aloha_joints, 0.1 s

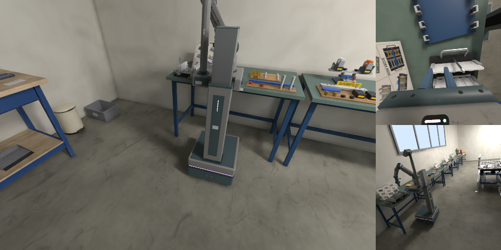R joints -67 36 -58 121 43 47 77, 450 144 194, -1 0 -100, -100 9 1, 27. Torso joints 610. Base. Camera -1295 -133 569, 78 26 -57, 31 -95 0
[-1.168, 0.625, -1.020, 2.118, 0.747, 0.823, 1.342, 0.25, 0.610, 0.000, 0.000, 0.000]

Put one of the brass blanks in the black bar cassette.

[-0.995, 0.637, -1.002, 2.090, 0.739, 0.828, 1.202, 0.25, 0.609, 0.000, 0.000, 0.000]
